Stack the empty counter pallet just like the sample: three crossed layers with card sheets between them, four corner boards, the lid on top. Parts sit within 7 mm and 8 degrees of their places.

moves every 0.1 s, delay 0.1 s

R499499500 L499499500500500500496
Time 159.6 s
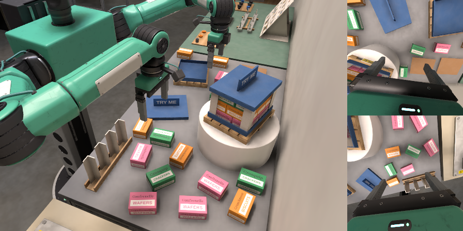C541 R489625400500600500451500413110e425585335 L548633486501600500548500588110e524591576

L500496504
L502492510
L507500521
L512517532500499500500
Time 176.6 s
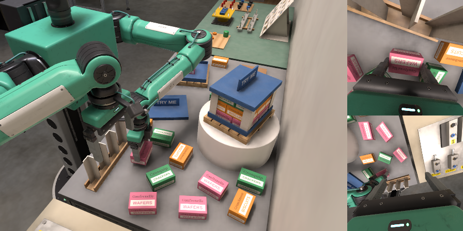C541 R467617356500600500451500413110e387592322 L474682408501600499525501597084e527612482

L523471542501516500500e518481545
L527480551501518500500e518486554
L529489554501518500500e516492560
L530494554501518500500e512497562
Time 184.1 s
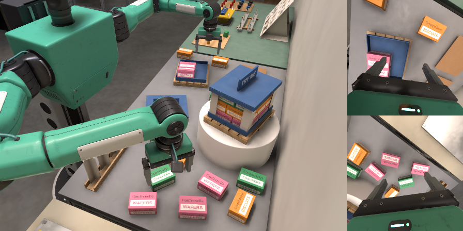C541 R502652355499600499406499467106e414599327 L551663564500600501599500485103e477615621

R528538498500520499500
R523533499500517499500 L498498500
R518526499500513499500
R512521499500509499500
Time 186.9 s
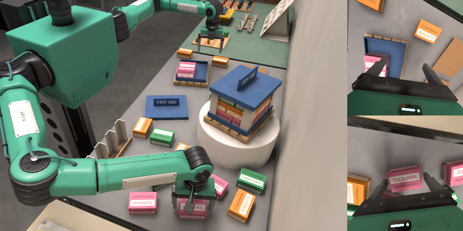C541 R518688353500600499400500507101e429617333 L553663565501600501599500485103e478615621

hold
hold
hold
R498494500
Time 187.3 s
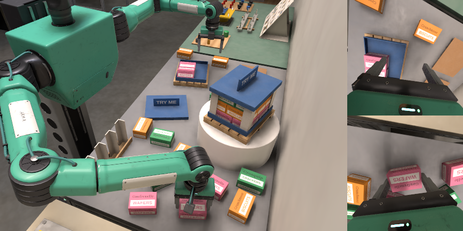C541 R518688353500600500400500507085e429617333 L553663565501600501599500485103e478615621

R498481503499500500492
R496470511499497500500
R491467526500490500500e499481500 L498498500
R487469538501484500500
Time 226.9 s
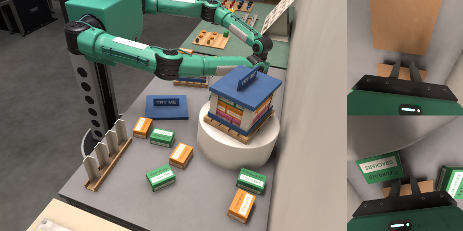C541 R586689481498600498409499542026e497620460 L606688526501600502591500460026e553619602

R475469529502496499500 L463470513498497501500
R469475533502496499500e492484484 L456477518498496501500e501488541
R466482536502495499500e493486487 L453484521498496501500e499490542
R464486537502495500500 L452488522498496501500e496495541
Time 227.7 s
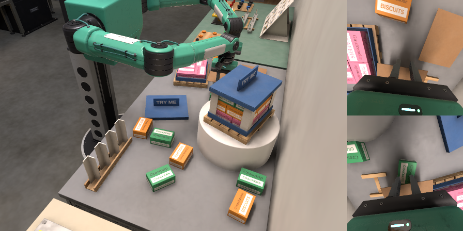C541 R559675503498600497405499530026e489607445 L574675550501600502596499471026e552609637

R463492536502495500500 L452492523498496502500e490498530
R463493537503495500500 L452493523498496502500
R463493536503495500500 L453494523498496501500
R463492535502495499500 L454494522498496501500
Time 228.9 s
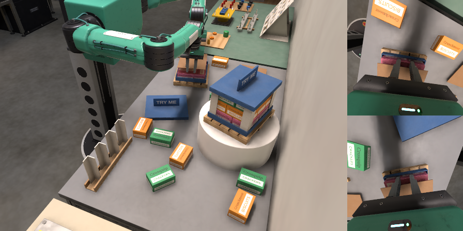C541 R527672529498600497401499517026e490603447 L535672577501600502599500485026e539608669

hold
L497498493
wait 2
R499500508 L498502493
R499502508502499499500 L498505494
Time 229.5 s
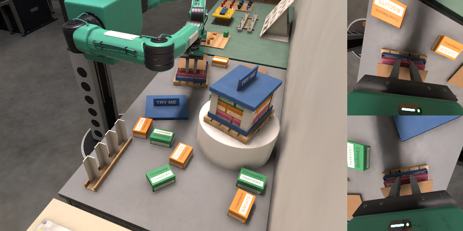C541 R527672529498600497401499517026e490604447 L535672577500600502599500485026e539608669

R499504509 L498506494
R500505508 L498506494
R500505508 L498505493
R499504507 L498503493
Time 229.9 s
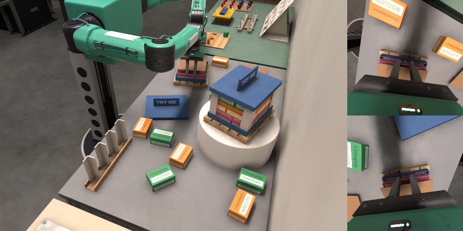C541 R527675530498600497401499516026e491605448 L535676578500600502599500485026e539610669

hold
hold
hold
R498499502 L499498498
R497498497 L499498502
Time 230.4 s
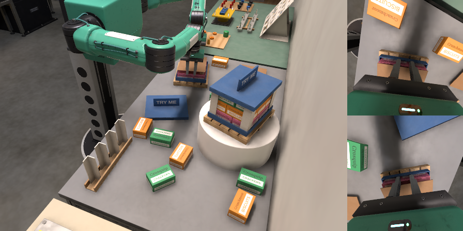C541 R527676530498600497401499516026e491606448 L535677578500600502599500485026e539611669

R497496494 L500496504
R498493494 L500493504
R498485497 L499485503
R499479498 L499479501
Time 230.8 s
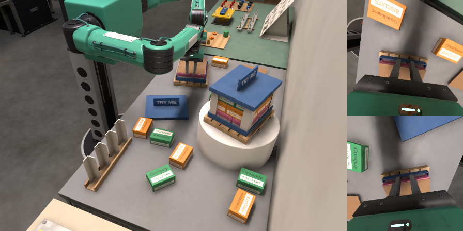C541 R527675528499600499401499516026e489605445 L535675579500600500599500485026e537610672

R499484499 L499485500
L499494499
hold
hold
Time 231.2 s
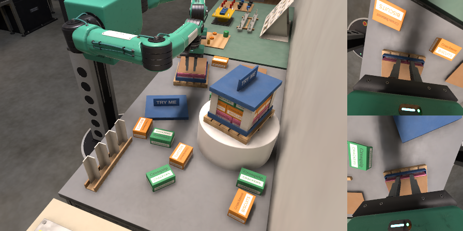C541 R526669528499600499401499516026e489602445 L535670580500600500599500485026e536608673

L498499500
hold
R497494495500499500540 L506497499
R495486487500498500540 L519493498
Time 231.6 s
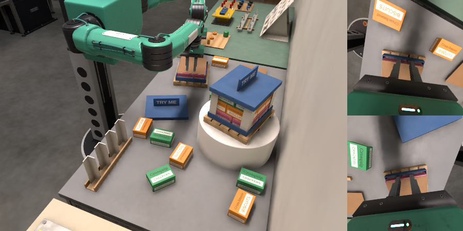C541 R527669528499600499401499516026e489602445 L535670580500600500599500485026e536608673

R491485473500494500540 L532490497
R485491456500488499540 L543489496500499500500e504493495
R481499445500484499538 L550489496499499500500
R479503441500483500500 L553489495
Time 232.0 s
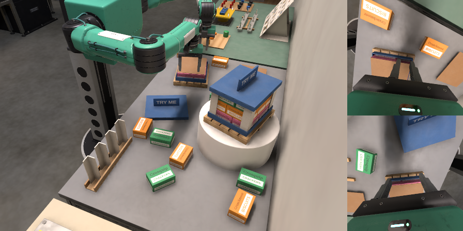C541 R523664517499600499400500506089e481600435 L549666579500600500599500485026e537607671

R480504441500482500500e454503460 L551491497
R482504440500481500500e450502462 L546492497
R484504440499482500500 L539492498499500500500
R486505440499482500500 L532493498
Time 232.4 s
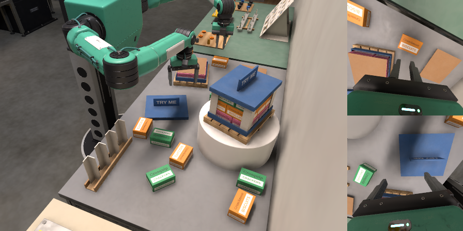C541 R515666491500600499402500478106e459602416 L571663577499600499599500486026e540606666

R489505440499482500500 L521496499
R492505439500482500500 L509498499
R495505439500481500500e458504485
R498504438499481500500e464503489
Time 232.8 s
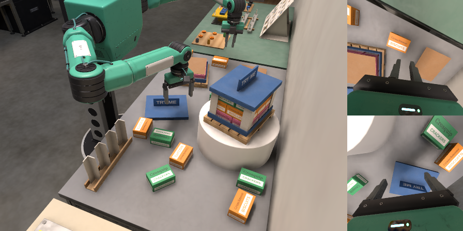C541 R509669464500600499412500453106e437605405 L581661576499600498599501486026e542605663

R500504438499482500500e471502493
R503505439499482500500 Le501500498
R505505441499482499500
R504505444499483500500
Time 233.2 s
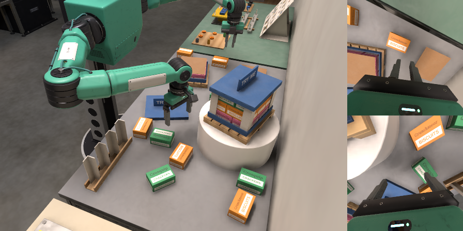C541 R509671436500600499429500430106e423606402 L581661576499600498599500486026e542606663

R504505450500485500500
R504505457500487500500
R503506467499490499500
R503507477499493499500
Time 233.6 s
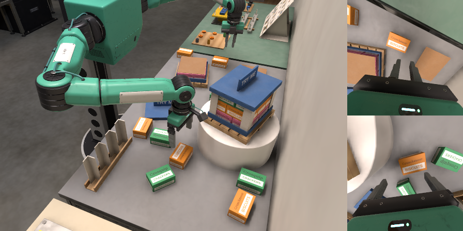C541 R510674414500600500447500415106e418608401 L581661576499600498599500486026e542605663

R501507487499496500500
R500506496
R500503500
hold
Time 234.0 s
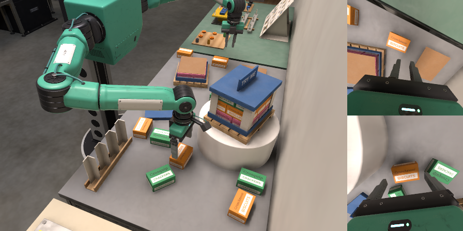C541 R511677406500600499453500412106e418609401 L581661576499600498599500486026e542605663

hold
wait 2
R500499502
hold
R500499502
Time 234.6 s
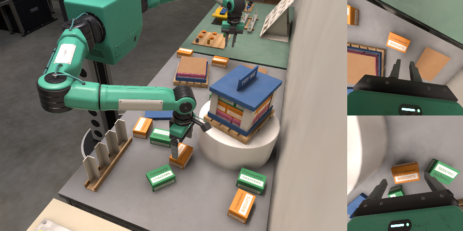C541 R511677407501600499453499412106e419609401 L581661576499600498599500486026e542605663

hold
hold
hold
R498507500500500500495
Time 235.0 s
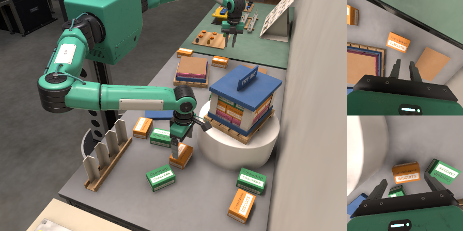C541 R512677407501600499453499412106e419609401 L581661576499600498599500486026e542605663

R497516499
R497519499
R497517499
R498513500
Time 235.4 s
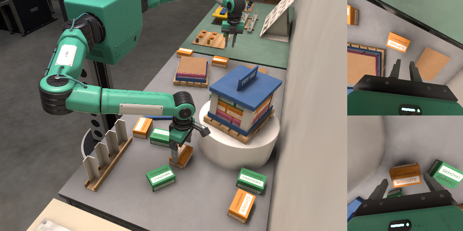C541 R511684407500600499453499412101e419611401 L581661576499600498599500486026e542605663

R499510501
R500505501
hold
hold
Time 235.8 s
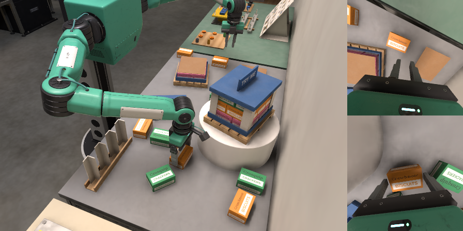C541 R511688406500600499453499412101e419613401 L581661576499600498599500486026e542605663

R499498500500500500477 L499499501500500500540
L499499501500500500540
R499499501 L499499500500500499540
L499499500500500499540
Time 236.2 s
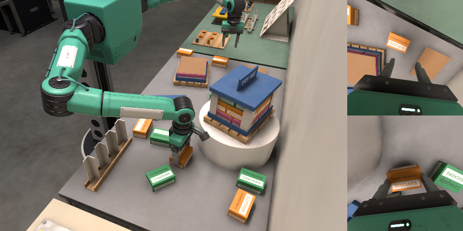C541 R511688406500600499453499412085e419613401 L581661576499600498599500486069e542605663

L499499501500500500530
R499499500500500500492
R499497501 L499499501
R499485505 L496496504
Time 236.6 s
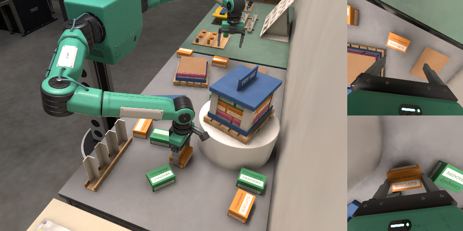C541 R511688406500600499453499412085e419613401 L581661576500600499599500486106e542605663

R499472512500501500500 L492495508500501500500
R499469530500506500500e504488501 L488509513499506500500
R499474547500512500500 L485526515499511499500
R500481558500514500500 L486531515500512499500
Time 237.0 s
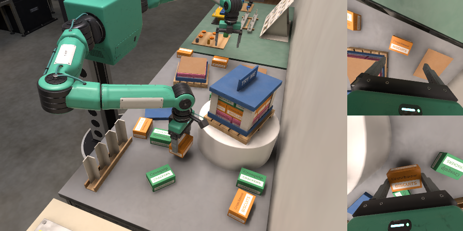C541 R511678415501600499447499415085e419610401 L578663580500600498598500480106e540606666

R500486562501515500500 L489527512500511500500
R499489563501515500500 L492522508500508500500e496505506
R499490562501515500500 L494518505500504500500
R500491563501515500500e535493510 L497511502500502500500
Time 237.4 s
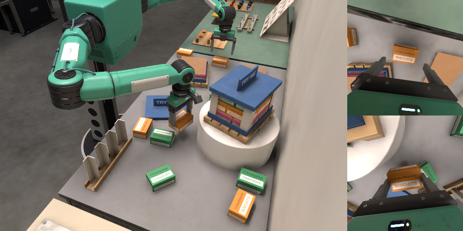C541 R511672442501600499429500429085e426607402 L574675585500600498594499466106e537610672

R502491563501515500500e538491512 L499506501
R504491562501515500500
R506491562501515500500
R507491562500515500500
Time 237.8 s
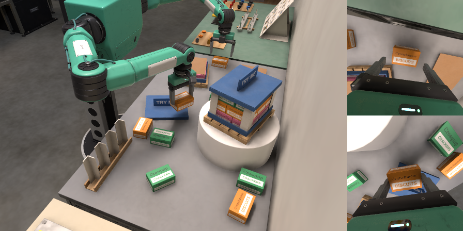C541 R514668470501600499415500448085e442604407 L573678585500600498594499465106e537612672

R509491561500515500500
R511491561501515500500e549492532
R513491560501515500500
R515491559501515499500
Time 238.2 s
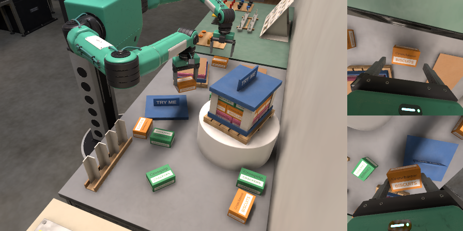C541 R519665497500600499405500468085e463601419 L573678585500600498594499465106e537611672

R516491559501515499500
R518491558500515500500
R519491558500515500500
R518492555501514499500e531494547
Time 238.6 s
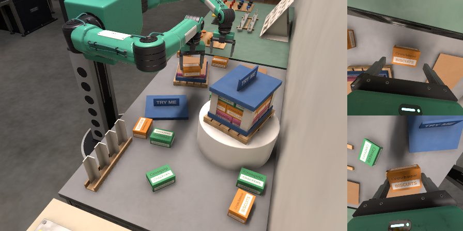C541 R527661523500600499400500491085e483599438 L573678585500600498594499465106e537611672

R517493550501513499500
R515494544501511499500
R512496537500509499500
R509498528500507499500
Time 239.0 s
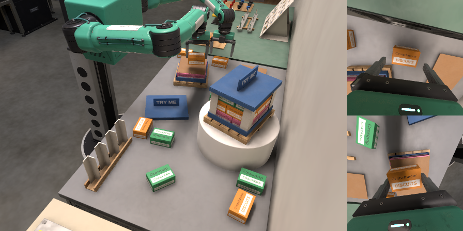C541 R535659545500600499400500510085e496597458 L573678585500600498594499465106e537611672

R506501520501505499500
R503502510
R500503502500501500500
R499501499500500500500
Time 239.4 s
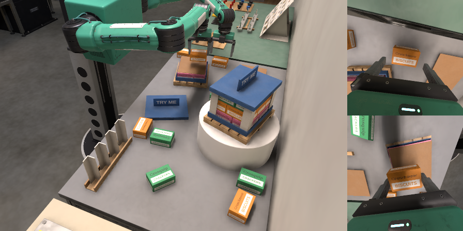C541 R538660552501600499401501516085e499597467 L573678585500600498594499465106e537611672

R499500499
hold
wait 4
R498499498 L498499500
hold
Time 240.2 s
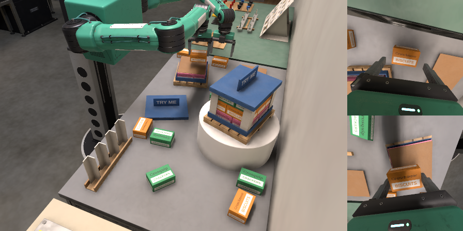C541 R538660552501600499401501516085e499598467 L573678585500600498594499465106e537611672

R498499499 L498499499
hold
hold
R499508503499500500500 L499507500500500500495
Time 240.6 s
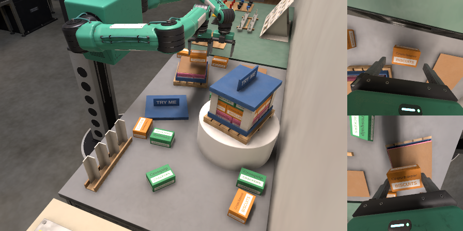C541 R538660551501600499401501516085e499598467 L573678585500600498594499465106e537611672

R500517505499501501500 L500516500
R500519504 L500519500
R500516501 L500517499
R499510499 L499513499
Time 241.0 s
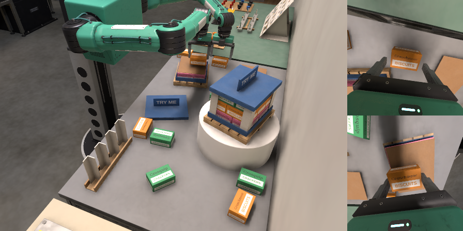C541 R538666553500600498401500517085e500601469 L574684585500600498594500465101e537613671

R498504499 L498509500
R498501500 L498504500499500499500
hold
hold
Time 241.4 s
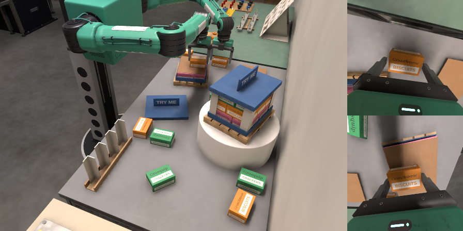C541 R538670553500600498401500517085e501602470 L573688585500600498594499465101e537615671

L499499499
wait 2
R498500499500500500522 L499499500501500500477
hold
L499498499500500500500
